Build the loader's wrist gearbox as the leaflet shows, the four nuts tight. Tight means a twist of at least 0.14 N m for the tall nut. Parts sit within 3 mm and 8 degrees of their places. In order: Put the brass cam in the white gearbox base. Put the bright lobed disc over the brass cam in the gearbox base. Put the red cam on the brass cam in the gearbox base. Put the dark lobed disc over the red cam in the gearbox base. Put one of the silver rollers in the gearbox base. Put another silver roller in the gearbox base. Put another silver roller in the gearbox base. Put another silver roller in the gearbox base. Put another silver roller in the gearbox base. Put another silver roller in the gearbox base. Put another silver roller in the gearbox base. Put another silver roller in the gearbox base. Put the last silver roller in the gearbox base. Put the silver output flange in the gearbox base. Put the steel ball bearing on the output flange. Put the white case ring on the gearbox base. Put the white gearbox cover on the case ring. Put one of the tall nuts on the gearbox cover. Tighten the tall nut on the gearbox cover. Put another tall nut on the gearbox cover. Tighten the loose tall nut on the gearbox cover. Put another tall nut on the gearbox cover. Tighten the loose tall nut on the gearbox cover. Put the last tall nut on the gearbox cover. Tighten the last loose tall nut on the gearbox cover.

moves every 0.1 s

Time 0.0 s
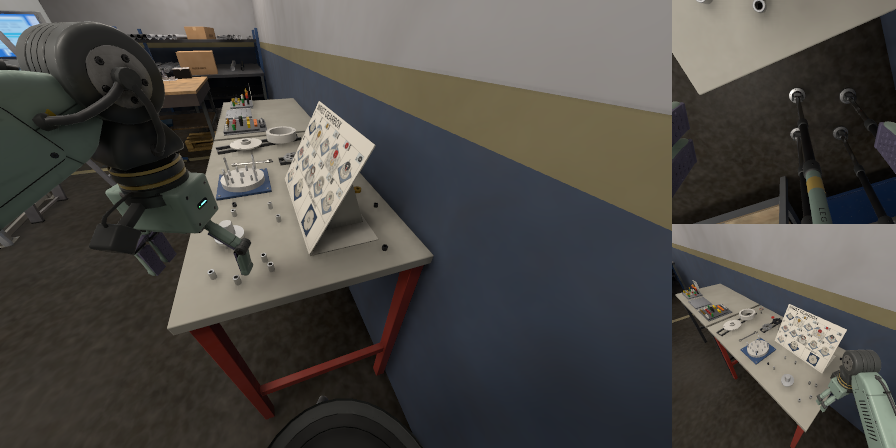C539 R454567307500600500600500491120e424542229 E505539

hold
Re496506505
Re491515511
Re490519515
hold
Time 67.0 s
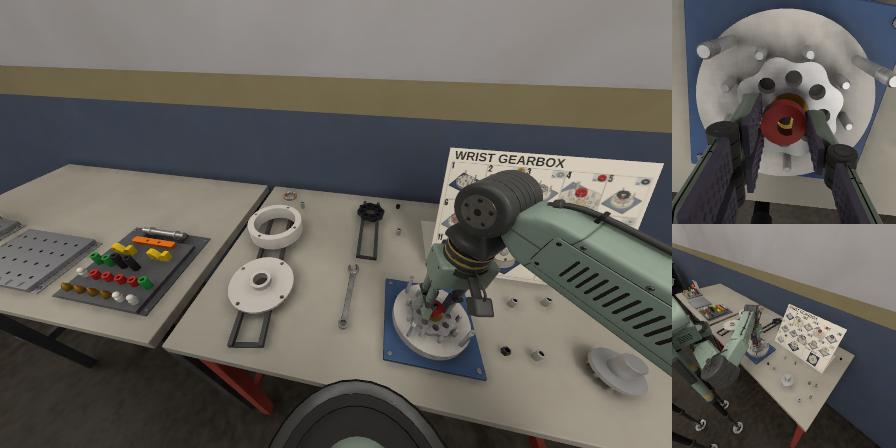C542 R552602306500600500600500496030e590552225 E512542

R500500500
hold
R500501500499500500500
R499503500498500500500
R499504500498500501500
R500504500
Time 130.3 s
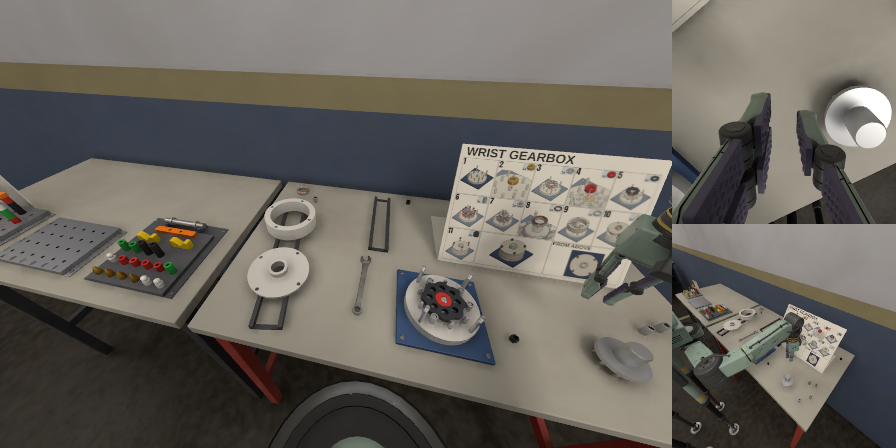C542 R627593308500600499569499427018e591552229 E512542

R561520490500508499500e507513519
R561525489501508499500e508515522
R554525490501507499500e507514523
R544520492500505499500
R529513495500503499500
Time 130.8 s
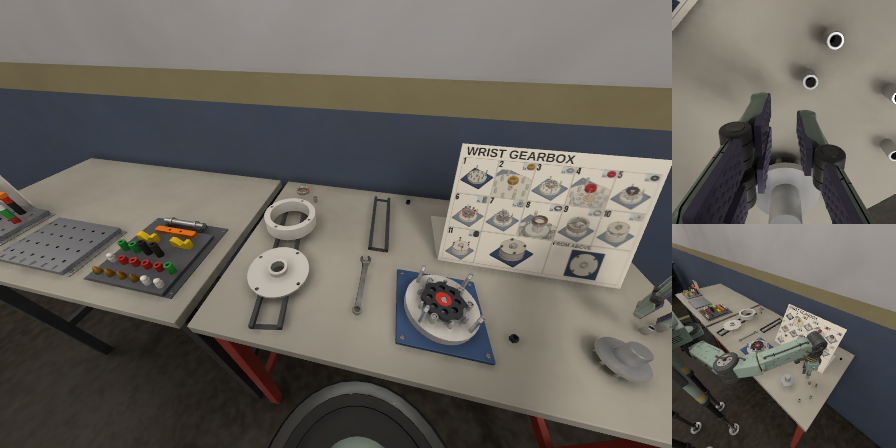C542 R657603303499600500558501419018e595559241 E512542

R516508497
R506503500
hold
hold
R500500500
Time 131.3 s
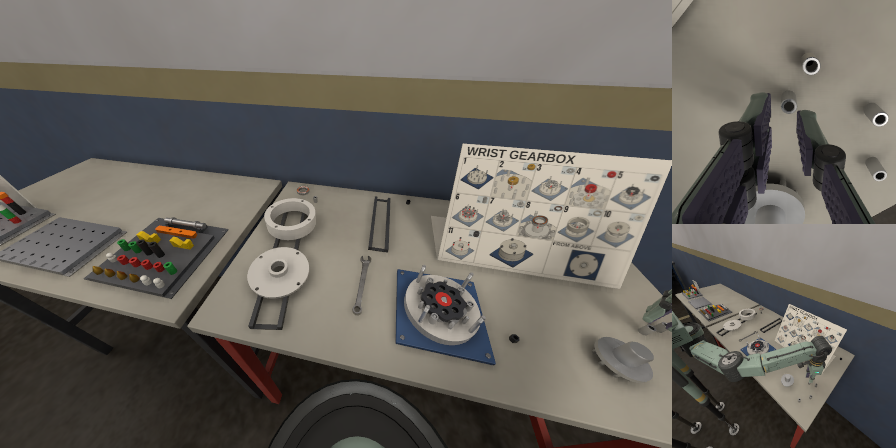C542 R663606301500600500557500418018e595560244 E512542

R501501500500500500509
R502505500
R503510499
R504513499
R503514498
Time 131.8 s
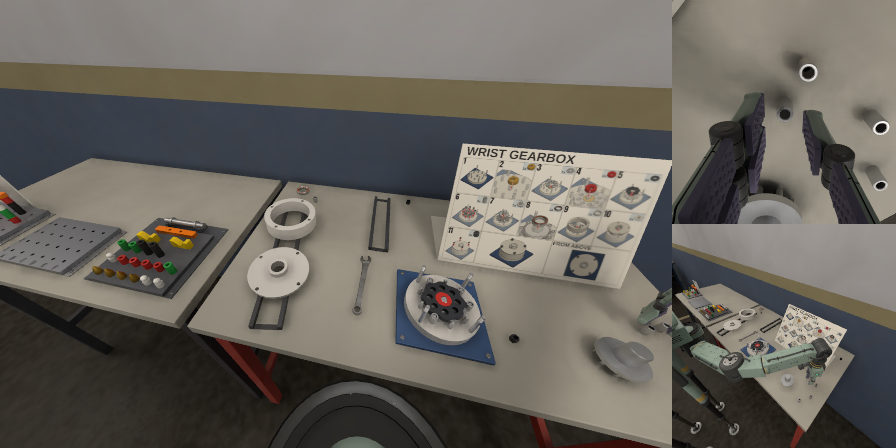C542 R664609301500600500557500418027e596562244 E512542

R501512499
R501508499
R501503500
hold
hold
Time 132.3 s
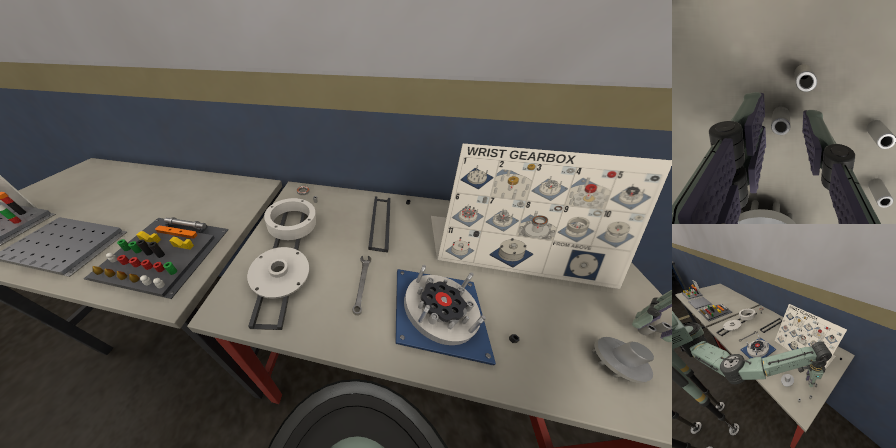C542 R665613301499600500557500418027e596564244 E512542

R500500500500500499473
hold
hold
hold
hold
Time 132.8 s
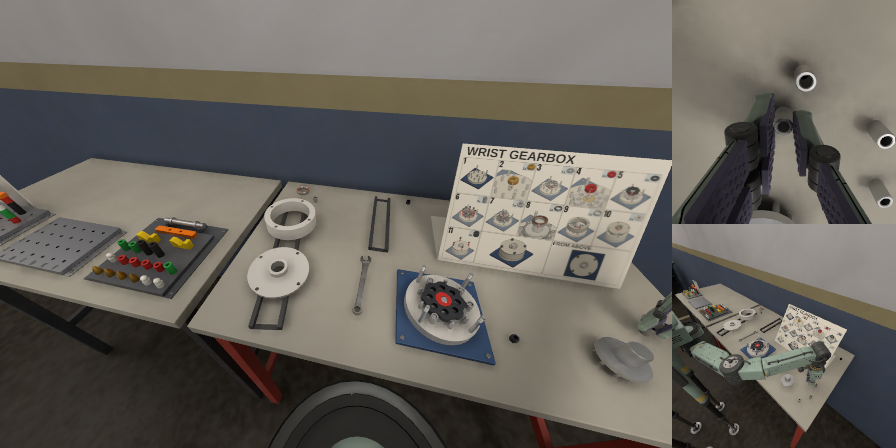C542 R665613301500600500557500418013e596564243 E512542

hold
hold
R500498500
R500495500
R498485501
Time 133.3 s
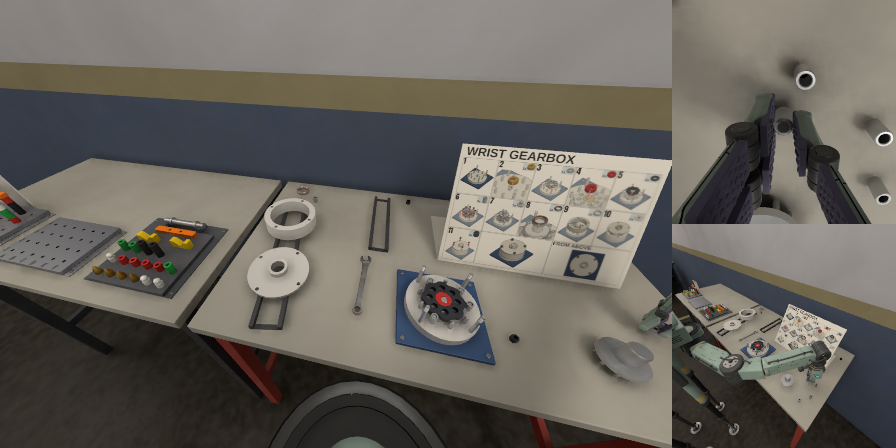C542 R665612301500600500557500418012e596564243 E512542

R494475502
R483465505500498500500e496479496
R470462509500497501500e494476490
R456461513500495501500e493477484
R445465515500494501500e493481481
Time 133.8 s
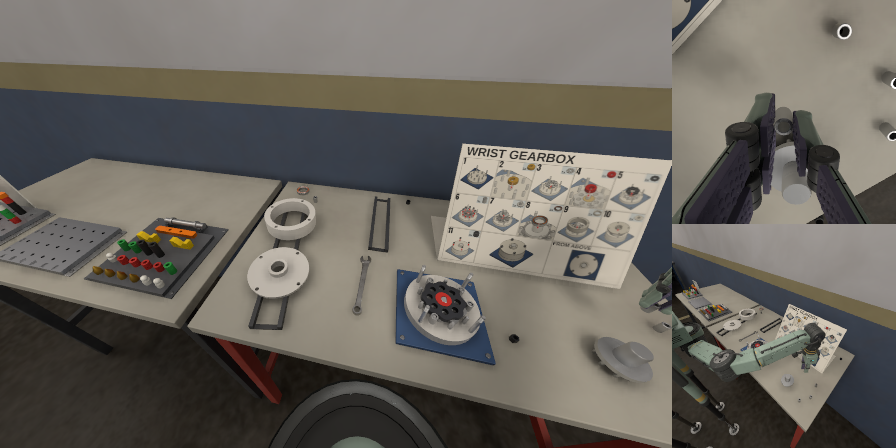C542 R650594305501600500561500421012e593554239 E512542

R440475515500494501500e493485480
R437485515500494501500e494490482
R437494515500493501500e495493485
R435499516500493502500e496495489
R434499516500493502500e497495494
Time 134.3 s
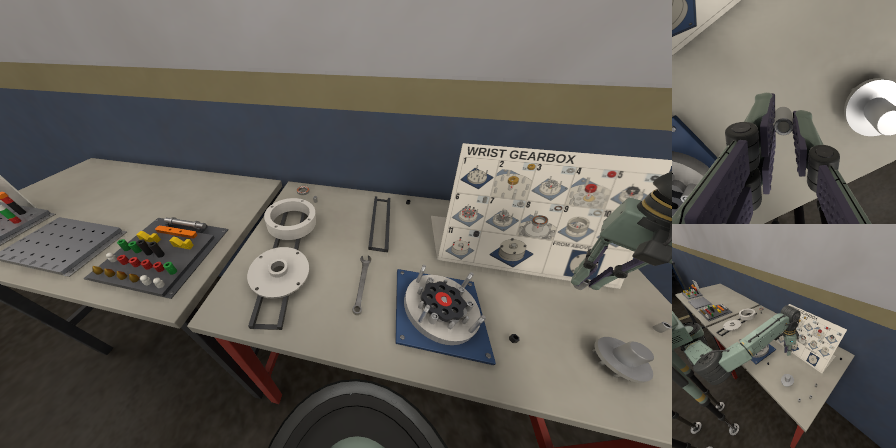C542 R618588313501600500570500429012e590548230 E512542

R436499515500494502500e498496498
R437499515500494501500e499495502
R438501514500493501500e499494506
R438501514500493501500e500495510
R440501514500494501500e500494513
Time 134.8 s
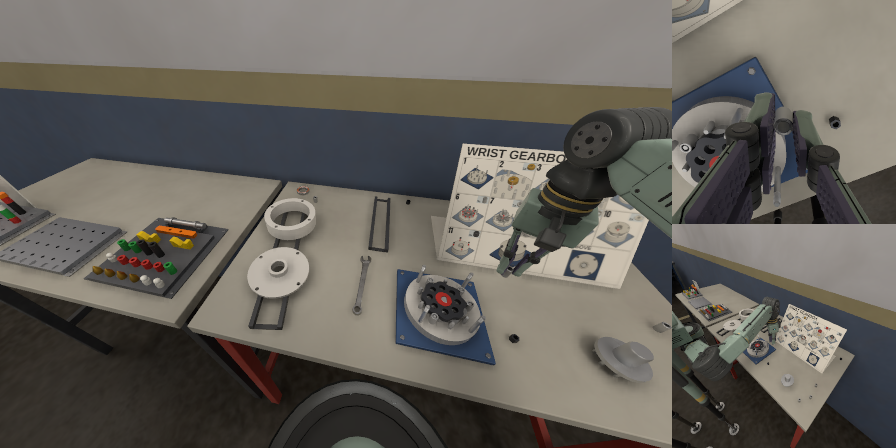C542 R586588320501600500578499437012e589545231 E512542

R442500513500494501500e500493516
R448500511500494501500e499493517
R463505508500496501500e500497513
R475512506500497502500e502502509
R488520503e504507503
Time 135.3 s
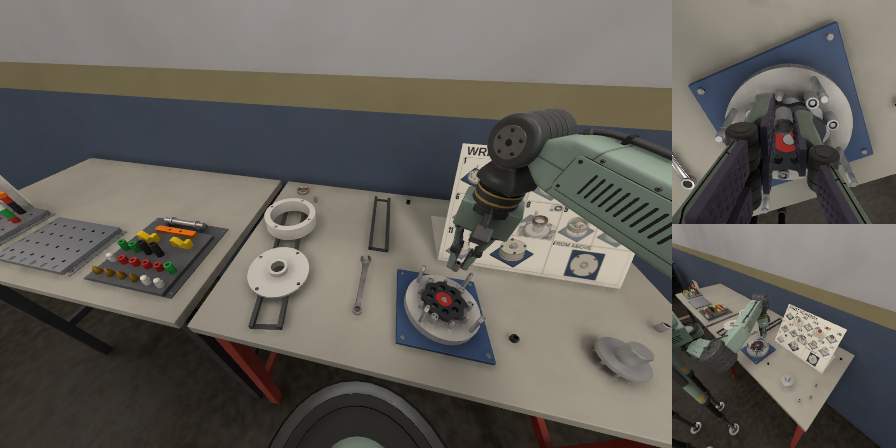C542 R567590324501600500582500443012e589542238 E512542

R496524500
R500520499
R500512500
R500505501
hold
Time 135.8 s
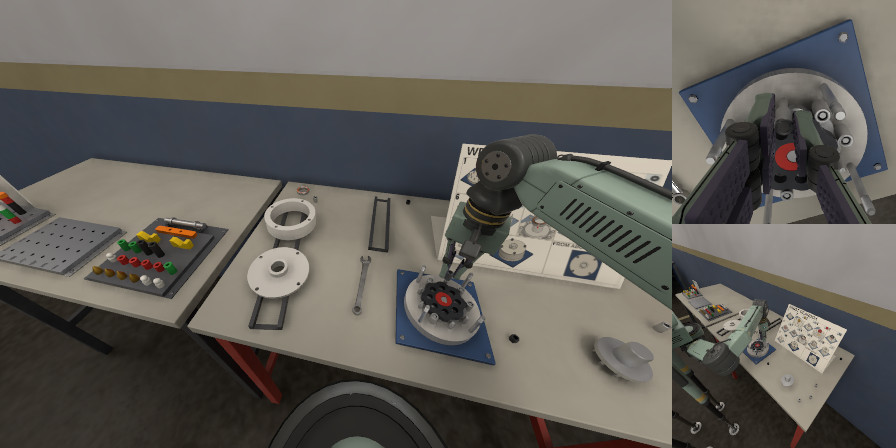C542 R566598324500600500582500443012e591546238 E512542

hold
hold
R500501499502500499500
R501503498504500499500
R501504498505500499500
R501505499503500500500
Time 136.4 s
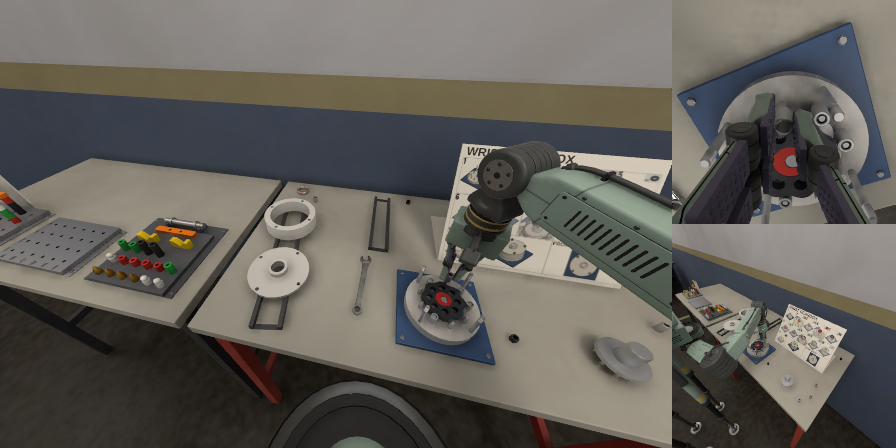C542 R566600324501600505582502443012e591548235 E512542

R500505500
R500506500
R500500500
hold
hold
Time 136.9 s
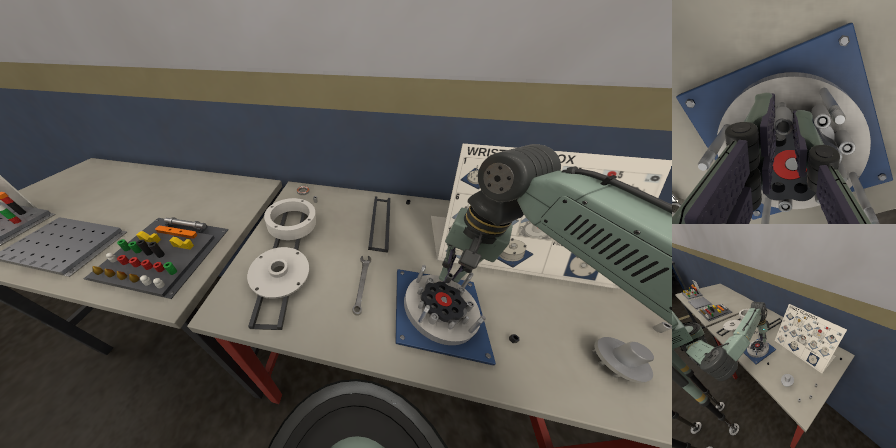C542 R566600324500600505582503443012e591549234 E512542

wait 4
R499499500
R500497500
R499497500502500500500
R498498500504500499500
R498501500
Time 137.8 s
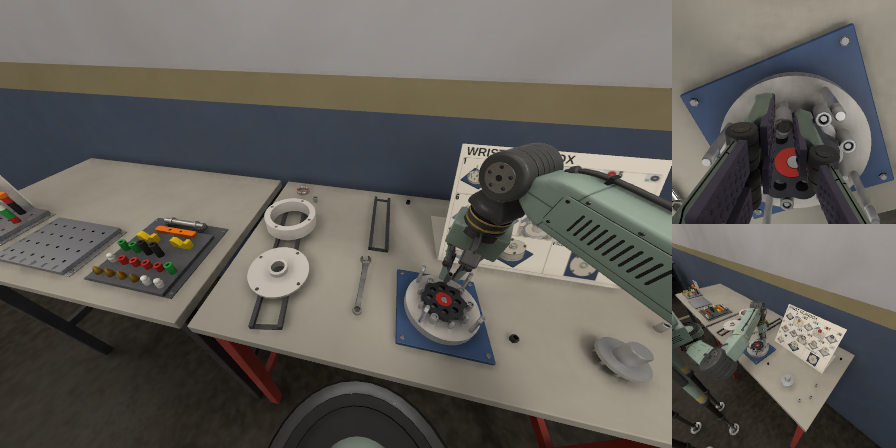C542 R565599324501600508582504444012e591549233 E512542

R500504500
R501505500
R500505500
R500505500
R500506500
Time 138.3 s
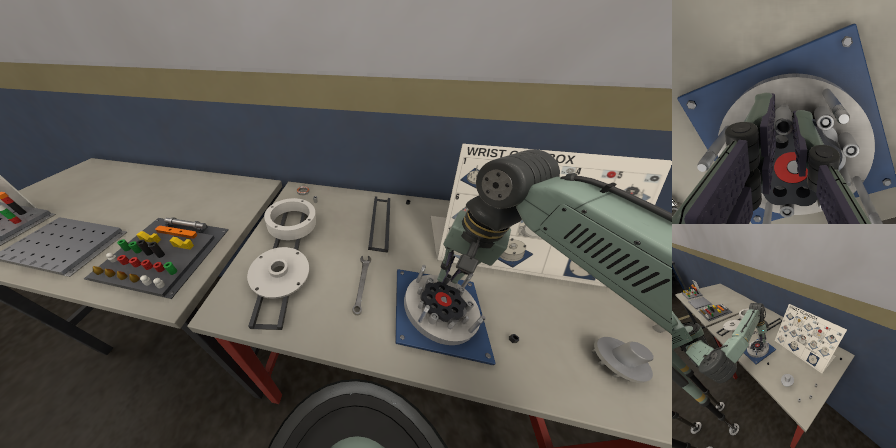C542 R565602324501600509582504444012e591550233 E512542

R500506501
R500505501499500500500
hold
R499502501499500500500
hold
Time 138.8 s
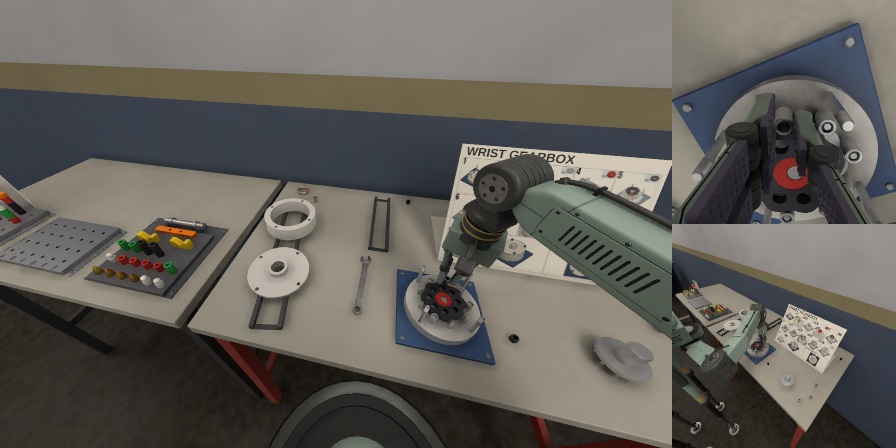C542 R565603324502600507582503443012e592551234 E512542

hold
hold
R500500501497500500500
R500501502493500500500
R500501502494500500500
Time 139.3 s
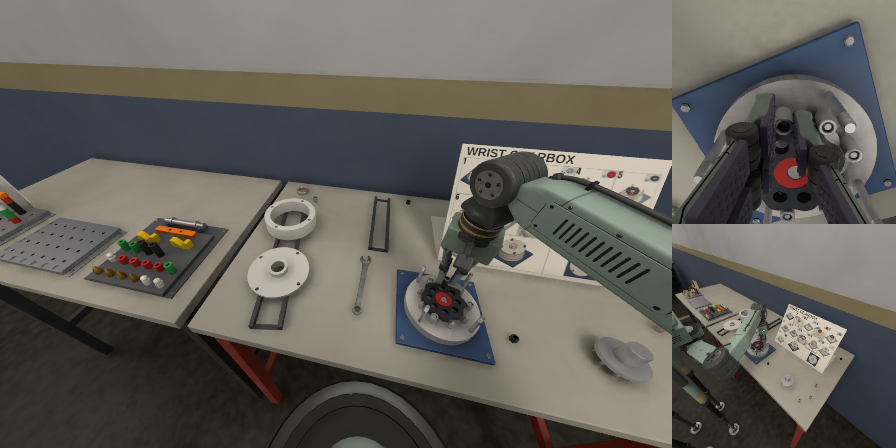C542 R565604324502600502582500443012e592549237 E512542

R500501500
hold
hold
R500501500499500500515
R500500500499500500506
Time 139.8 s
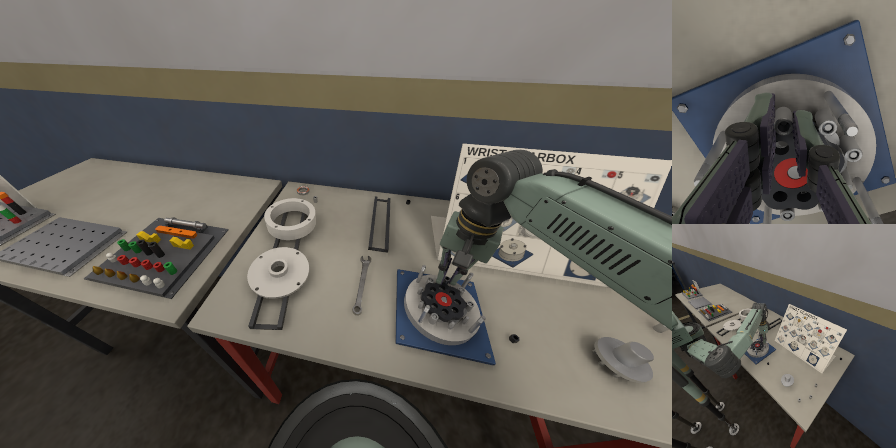C542 R565604324502600500582499443013e592549238 E512542

R500500500
hold
R500500500
R499496500
R499490500e497492499
R500480499e496489498
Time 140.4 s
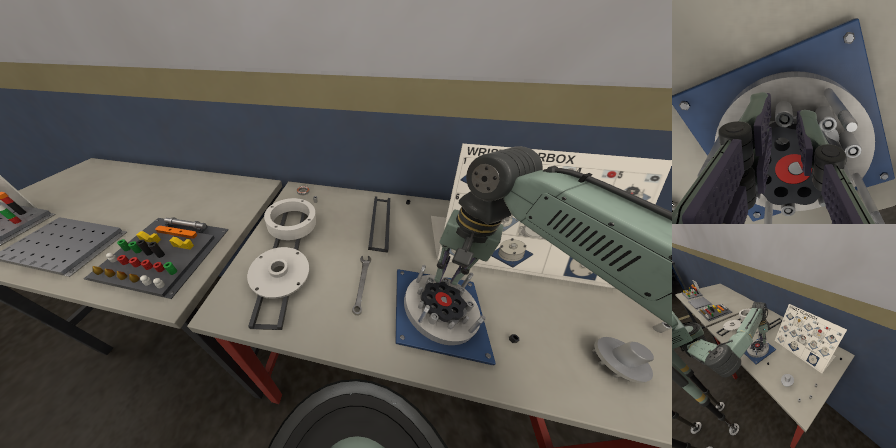C542 R565602324502600500582498443018e591548239 E512542

R501471497e495487497
R507473494e496492493
R516482491e497497488
R531493486e499505480
R545498479500500501500e500511473
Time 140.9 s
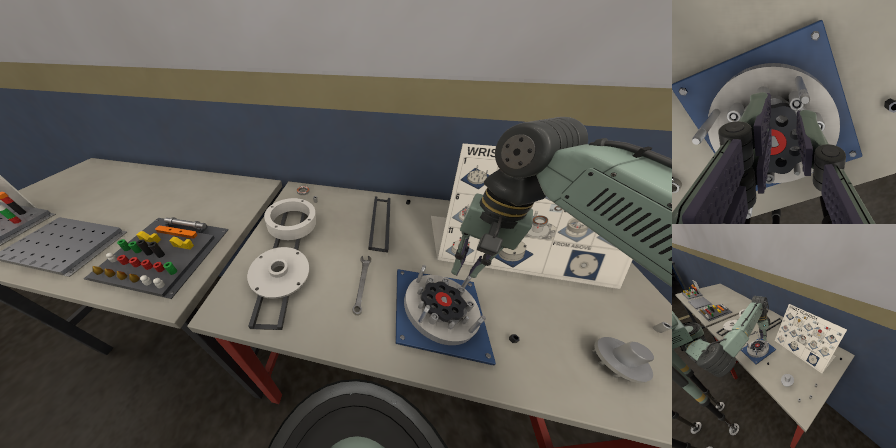C542 R572592320502600500582499443018e590545233 E512542

R554500473e499514468
R558499469e497513468
R559499468e496512472
R558499469e496510478
R560500470e497509483
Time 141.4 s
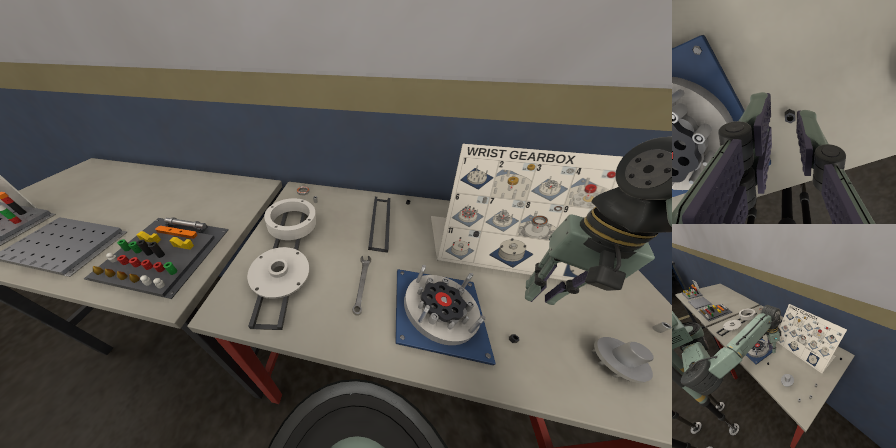C542 R601591305500600500582500443018e588552218 E512542

R560502471e498506489
R561501469e494494490
R561499468e495492494
R561499467500500499500e498496498
R560504468e503504503
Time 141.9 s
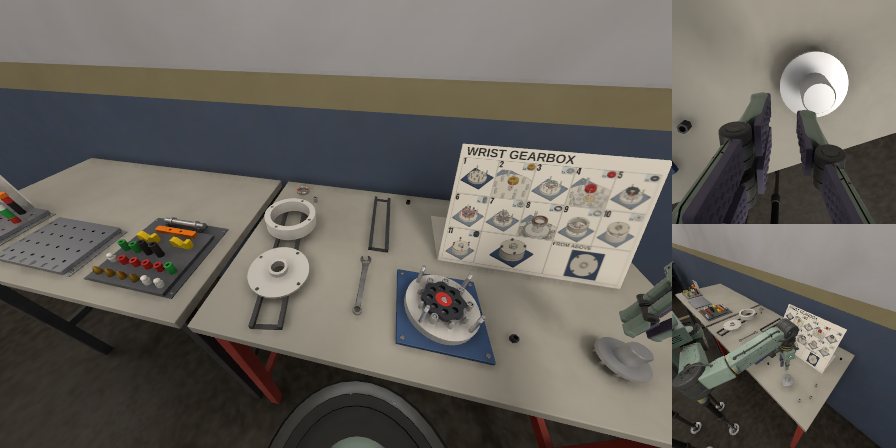C542 R632591289500600500582500443018e587552214 E512542

R560514467e505509505
R559523466e507516506
R552531469e508518507
R541533478e508516509
R525524487499500499500
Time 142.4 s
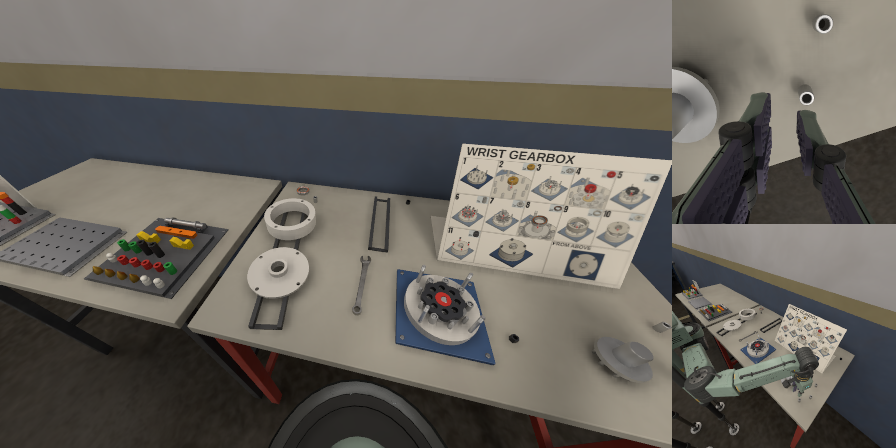C542 R657601274499600500582501443018e590559218 E512542

R513514494
hold
hold
hold
hold
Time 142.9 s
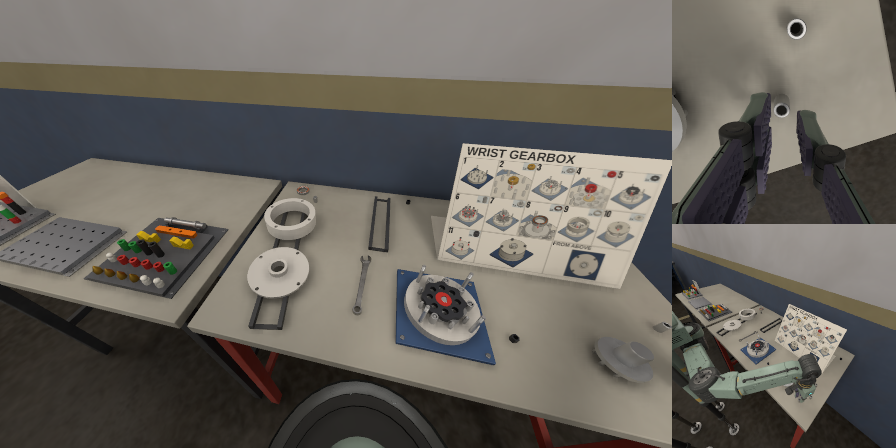C542 R662606272500600500583500444018e591561219 E512542

R500504501500500500509
R499508502
R498512502
R498513500
R499511500
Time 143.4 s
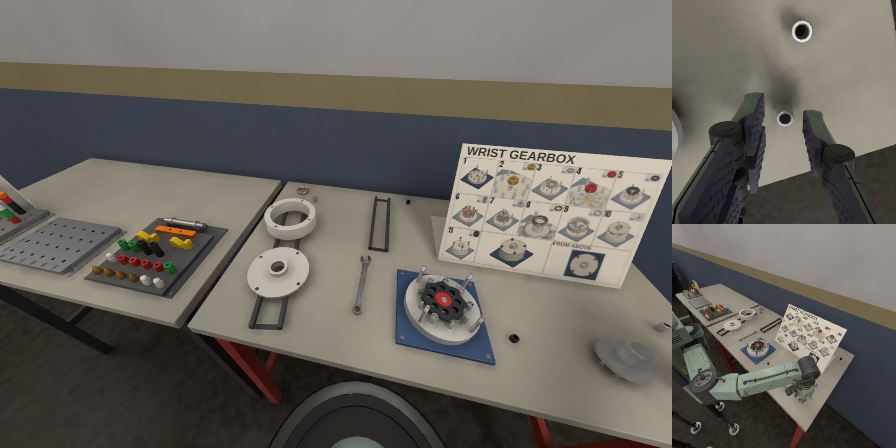C542 R662611272500600500582500443027e591563218 E512542

R499507500
hold
hold
hold
R500500500500500500473
hold
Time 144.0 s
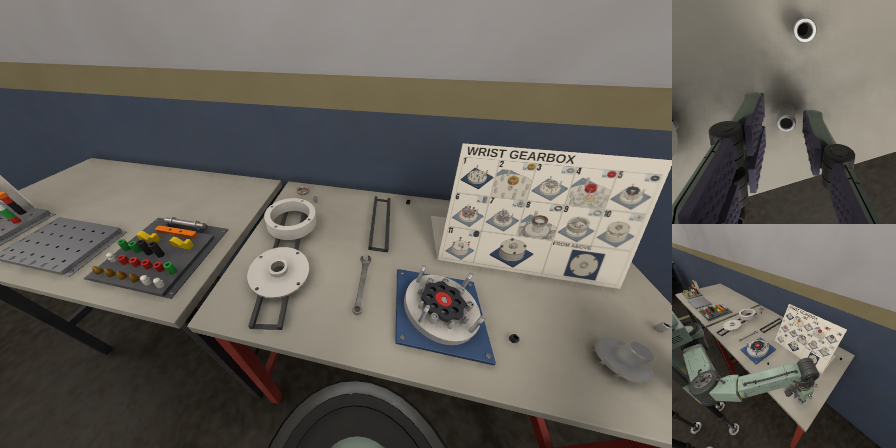C542 R661612272500600500583500444027e591564217 E512542

hold
hold
hold
hold
hold
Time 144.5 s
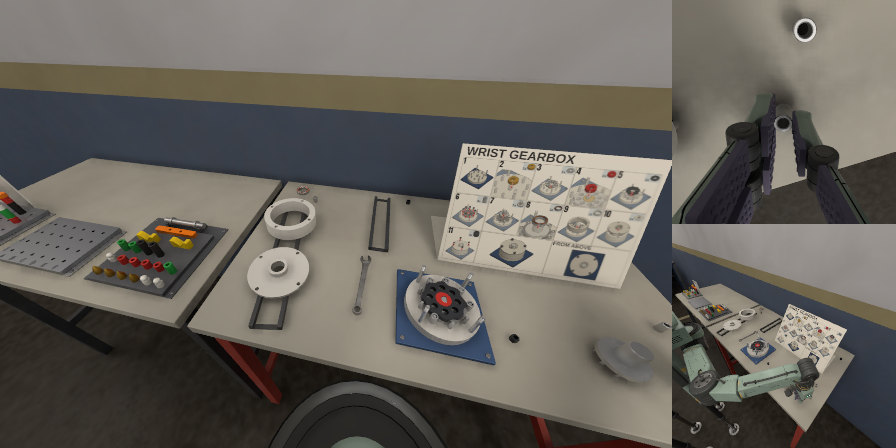C542 R661612272500600500583500444012e591564217 E512542

hold
R500499500
R500498500
R499491500
R496481500
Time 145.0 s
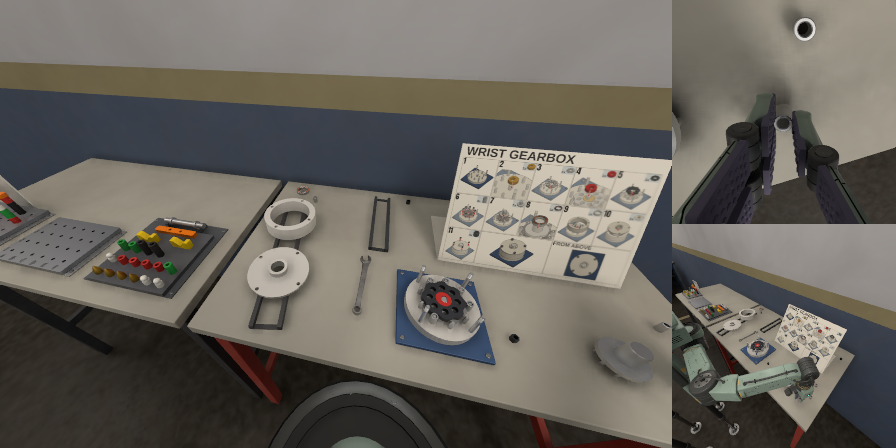C542 R661610272500600500583500444011e591563217 E512542

R487470502e494482495
R474462506
R459459511
R449462516e487480484
R443470517e486482483
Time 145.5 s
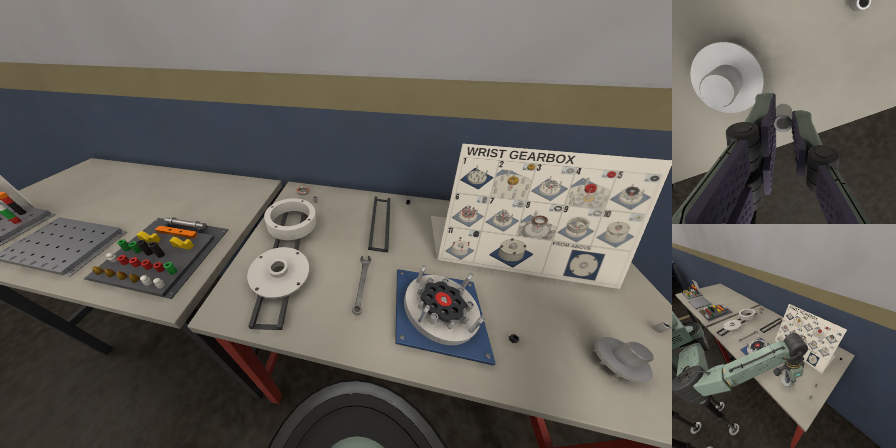C542 R643591277501600500583499444011e586554212 E512542

R440482516e487487483
R439491516e489492484
R437495518e491493488
R436498519e492494490
R436501518e493494492
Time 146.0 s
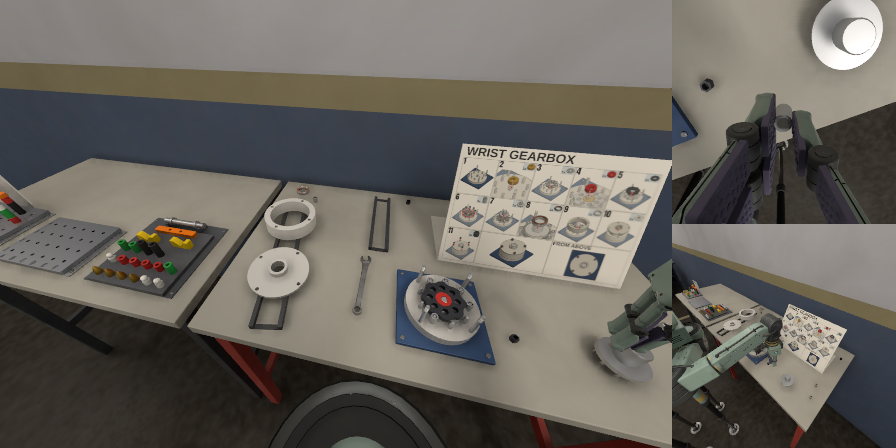C542 R614587285501600499583499444011e580548204 E512542

R437501518e495492497
R437500519e497490502
R435499520501500501500e499490506
R436499517e507502511
R441500515e510504515
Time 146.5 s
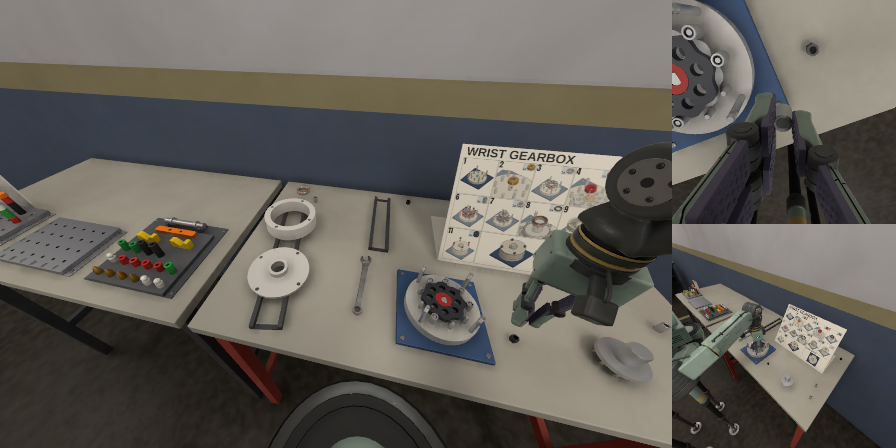C542 R578587295501600500583499444011e580544206 E512542

R446501514e507496517
R454503513e503490516
R466508509
R479515506
R490523503
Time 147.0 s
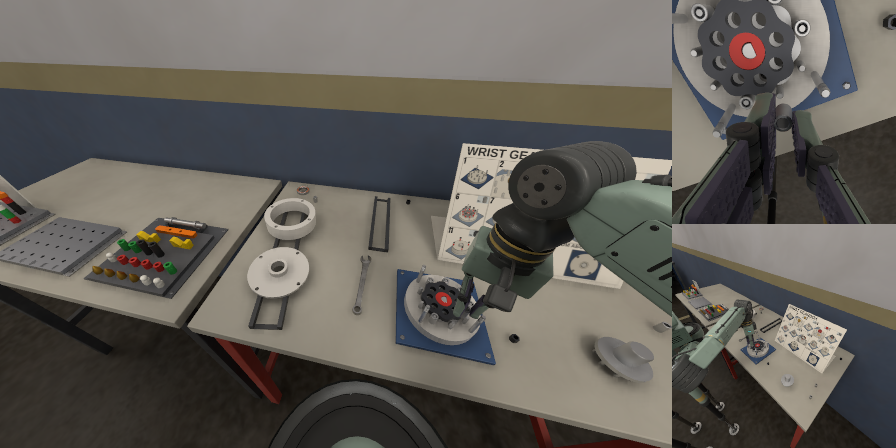C542 R561591299501600500582499443011e582542213 E512542

R497523502
R499516501
R500507500
hold
hold
R500500500
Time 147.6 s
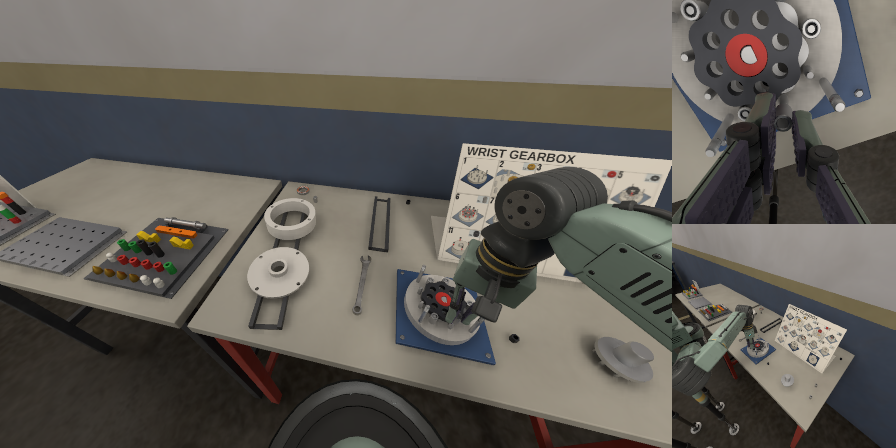C542 R560598300500600500583500444011e583545213 E512542

hold
R500502500499500501500
R501504501498500501500
R501506501498500501500e501498504
R501506501e500498502
R500506500
